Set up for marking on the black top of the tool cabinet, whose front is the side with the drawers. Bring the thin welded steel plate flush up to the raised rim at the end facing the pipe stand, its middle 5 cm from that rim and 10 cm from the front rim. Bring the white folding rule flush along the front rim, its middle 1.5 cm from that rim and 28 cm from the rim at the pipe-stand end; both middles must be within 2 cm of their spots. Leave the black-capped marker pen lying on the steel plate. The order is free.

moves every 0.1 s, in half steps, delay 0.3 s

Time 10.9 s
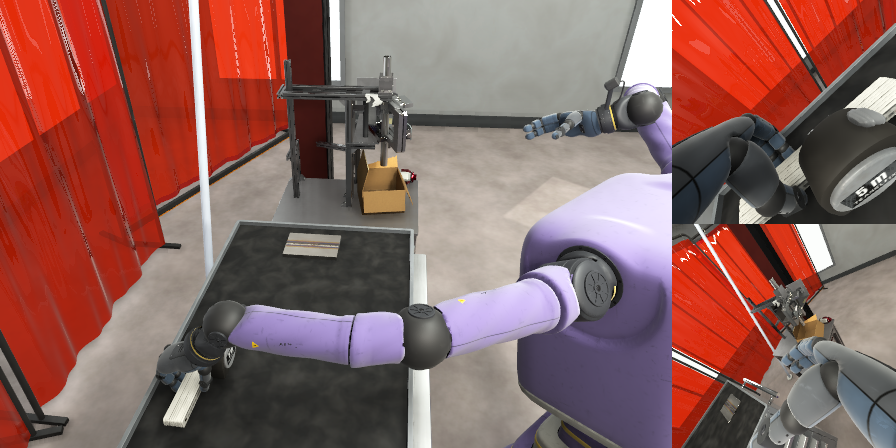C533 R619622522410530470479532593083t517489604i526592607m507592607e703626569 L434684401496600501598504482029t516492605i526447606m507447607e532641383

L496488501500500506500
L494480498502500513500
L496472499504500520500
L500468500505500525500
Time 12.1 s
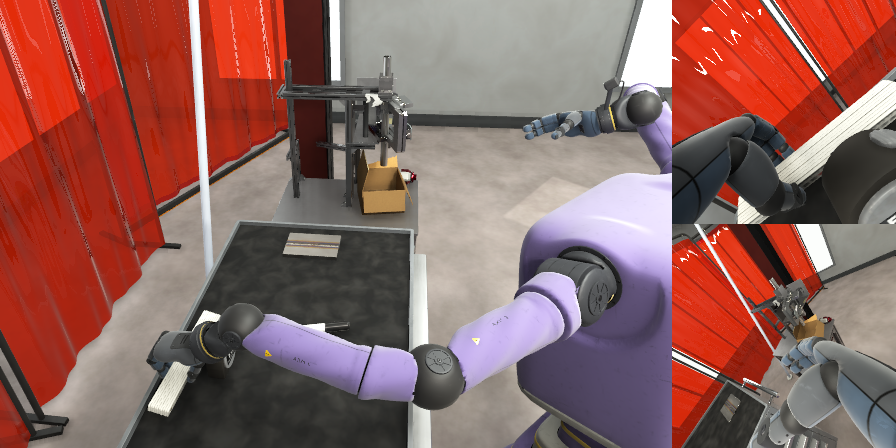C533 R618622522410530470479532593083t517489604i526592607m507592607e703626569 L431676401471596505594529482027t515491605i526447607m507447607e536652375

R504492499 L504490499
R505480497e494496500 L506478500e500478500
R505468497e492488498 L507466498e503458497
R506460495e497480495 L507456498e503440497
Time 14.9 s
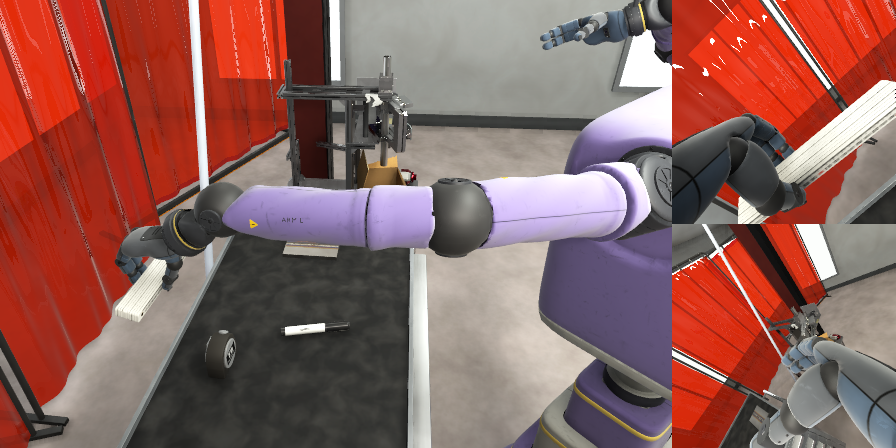C533 R618569521410530470479531593083t517489604i526592607m507592607e705585562 L430624401471596505594529483028t516490605i526447607m507447607e538586379

hold
L506492500
L508494500
L522502504
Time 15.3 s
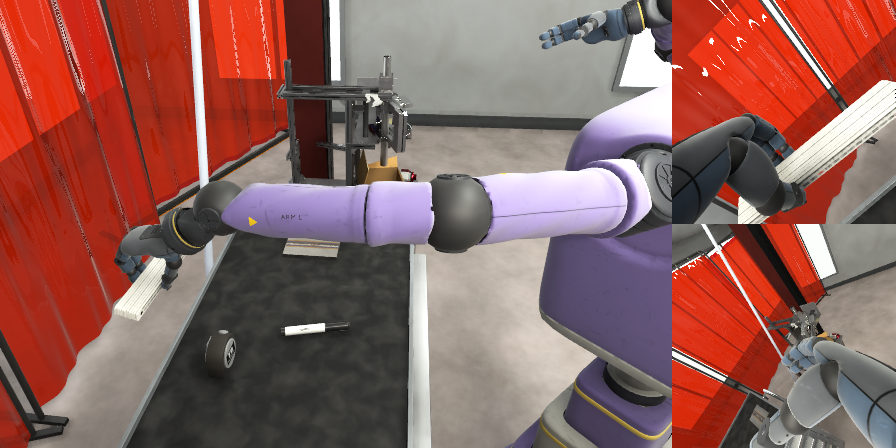C533 R618569522410530470480532592083t517489604i526592607m507592607e705584562 L430624401471596505594529483028t516490605i526447607m507447607e537585379

L539510510
L550516515
L554518520
L560522524e522602454
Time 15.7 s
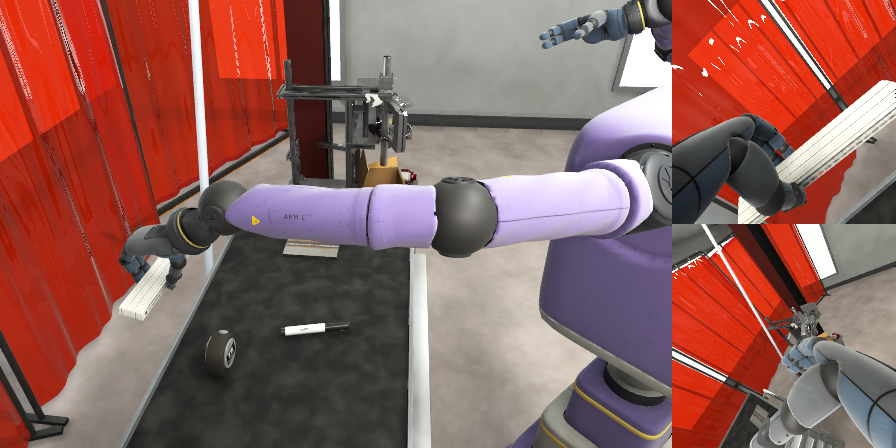C533 R618569522410530470480532592083t517489604i526592607m507592607e705584562 L433625402471596505594529482028t516490605i526447607m507447607e538585377

L572528530e530620463
L583532529
L588532535
R506496500 L585532542500498500500
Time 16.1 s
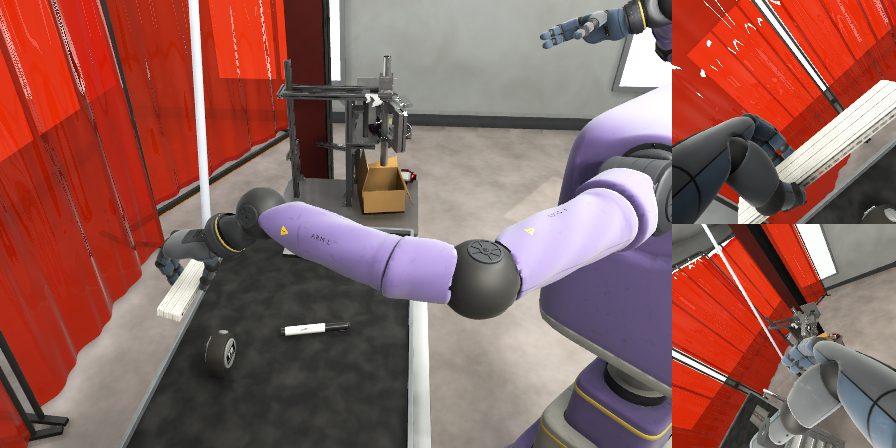C533 R618569522410530469480532592083t517489604i526592607m507592607e705584562 L442630407472596506594529482028t516490605i526447607m507447607e543599365

L572532545503492497500
L557526546507484492500
L543520544510478486500
L535518542513472485500
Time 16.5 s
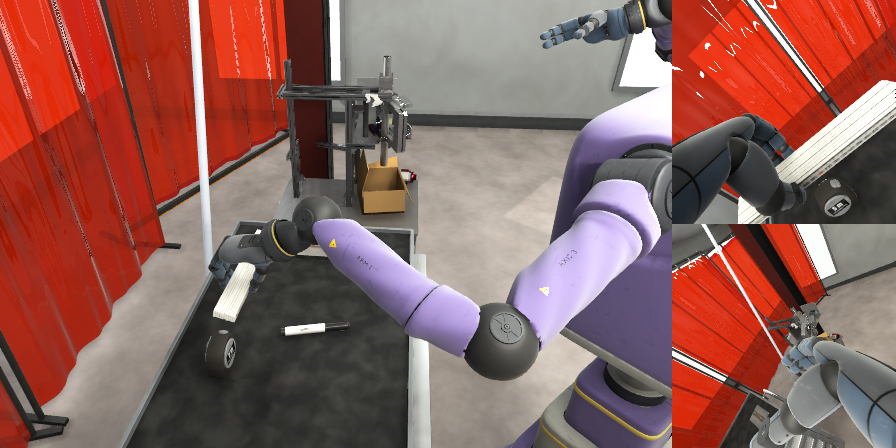C533 R618569522410530470480532592083t517489604i526592607m507592607e705584562 L462639416471596505594529484027t516490605i526447607m507447607e551619360

L533518543513470483500
L534516546513472483500e471456520
L531514543510474486500
L527514535510476488500e477466522
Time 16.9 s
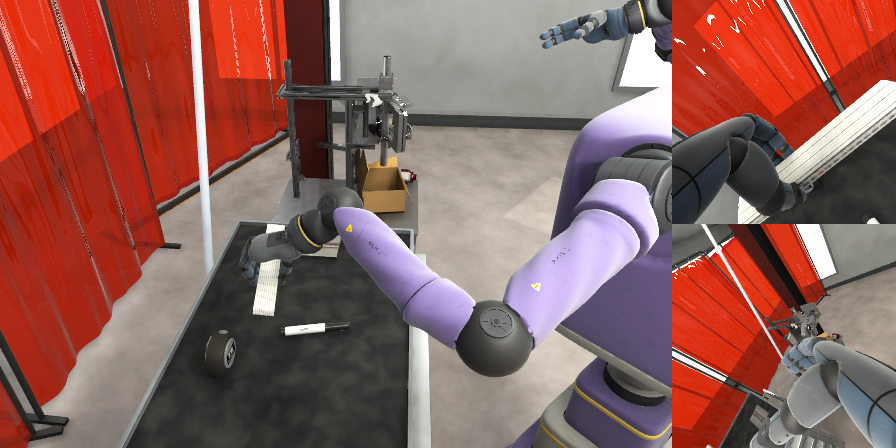C533 R618569522410530470480532592083t517489604i526592607m507592607e705584562 L471645425480598508598520503027t516490605i526447607m507447607e550620362

L526512531510476488500
L530516538512474487500
L534520548513472485500
L536522553513472483500
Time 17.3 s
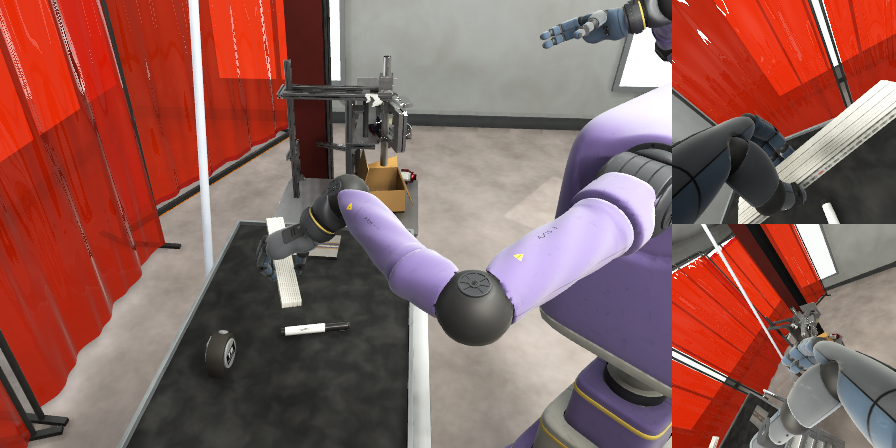C533 R618569522410530470480532592083t517489604i526592607m507592607e705584562 L477649434488598512597509524027t516490605i526447607m507447607e544612367

L536520553513470483500
L537520551513470483500
L535520550513470483500
L536522548513470485500
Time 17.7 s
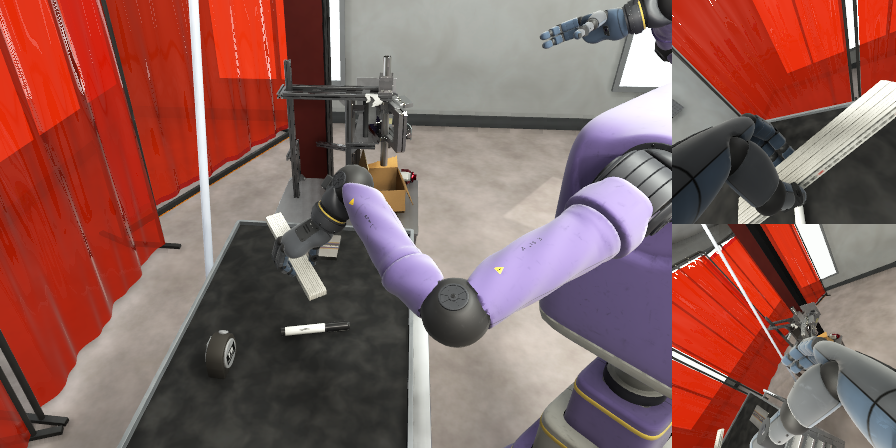C533 R618569522410530470480532592083t517489604i526592607m507592607e705584562 L484654444496598519590495544027t516490605i526447607m507447607e542624378

L535522550511470484500
L536520548511470484500
L535520550513470483500
L536522548513470483500e505518552
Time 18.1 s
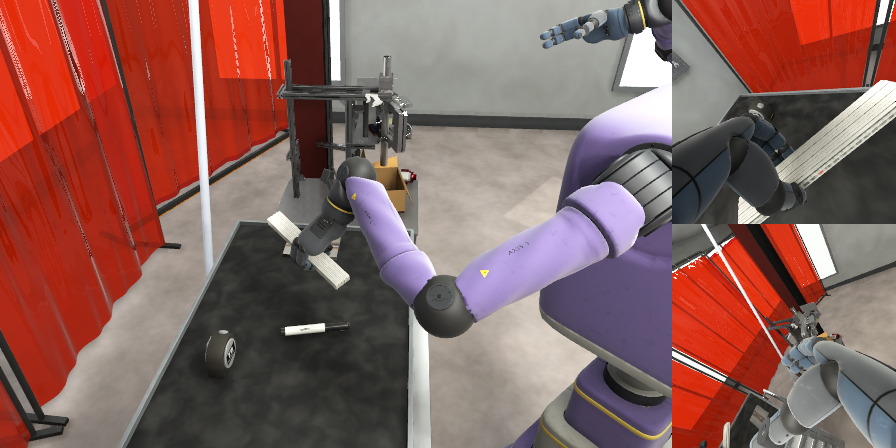C533 R618569522410530470480532592083t517489604i526592607m507592607e705584562 L491659456502596528576480562028t516490605i526447607m507447607e542633391

L534520546513470485500e501504540
L530518540513470485500e498500533
L526518537513470485500e499500531
L527526542513470485500e501502532
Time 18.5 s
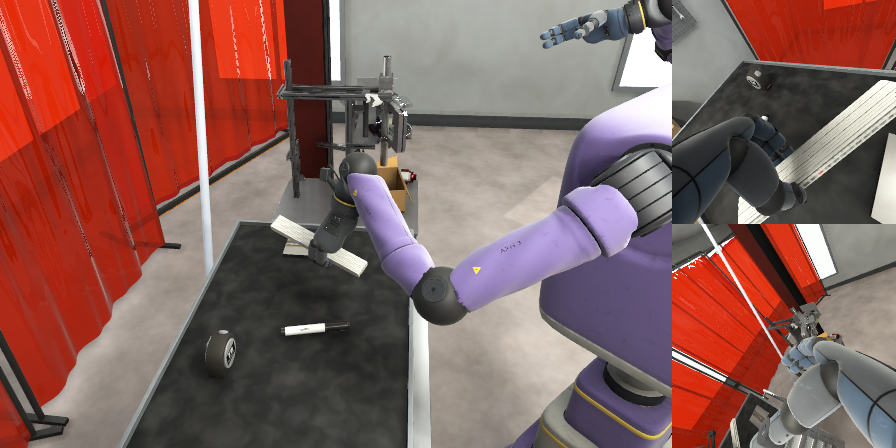C533 R618569522410530470480532592083t517489604i526592607m507592607e705584562 L497664466506593536560467573027t516490605i526447607m507447607e543639404

L529534550513470485500e509508540
L529542550513470483500e516518544
L524540545513472485500
L519534535510478488500
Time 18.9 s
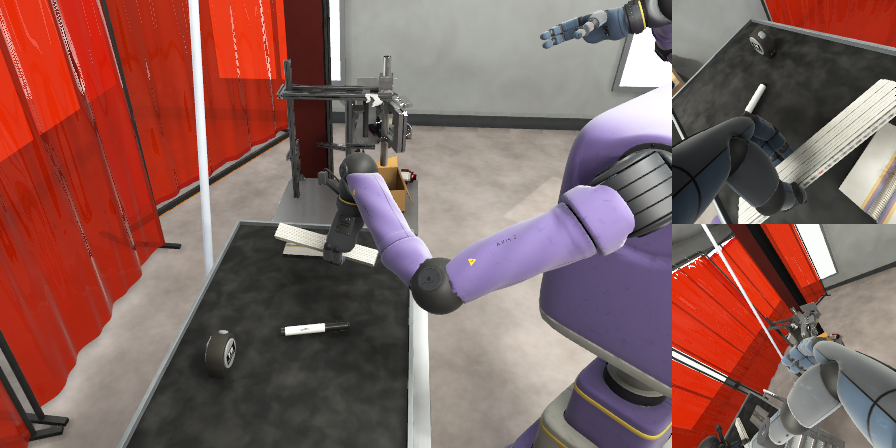C533 R618569522410530470480532592083t517489604i526592607m507592607e705584562 L504670477507588547534453581027t516490605i526447607m507447607e543639410

L512522522507484492500
L507508511
L504500501502498501500
hold
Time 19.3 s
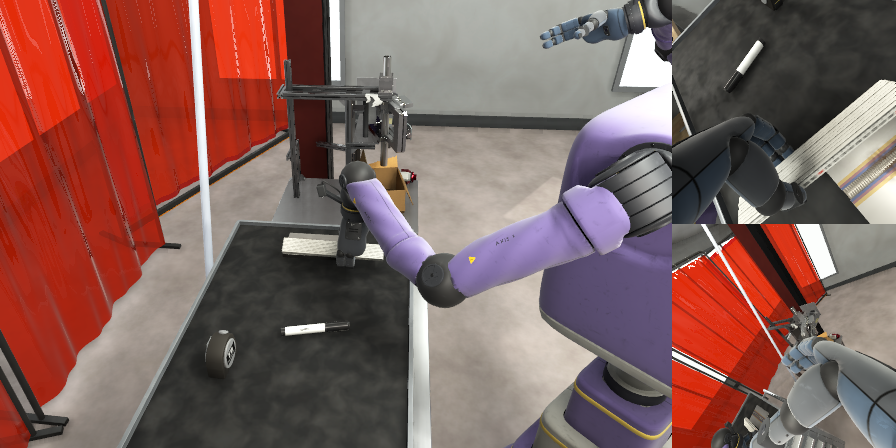C533 R618569522410530470480532592083t517489604i526592607m507592607e705584562 L508678486506583555513444582028t516490605i526447607m507447607e547643418

L501496498
L500498500
L502504501
L502512501
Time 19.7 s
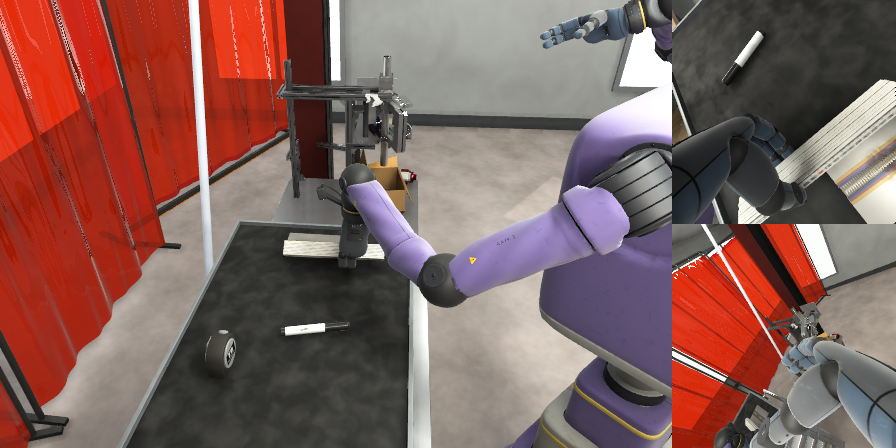C533 R619569522410530470480532592083t517489604i526592607m507592607e705584562 L508679487506582556511443582028t516490605i526447607m507447607e548644419

L502514501
L502510501501500502500
L502504501
hold
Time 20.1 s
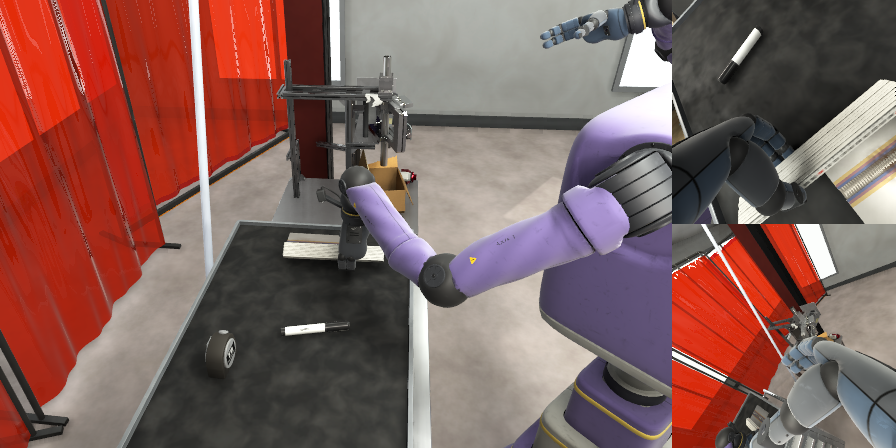C533 R619569522410530470480532592083t517489604i526592607m507592607e705584562 L508682487506582556511443582028t516490605i526447607m507447607e548645420

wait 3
L501496498
L499498498
hold
hold
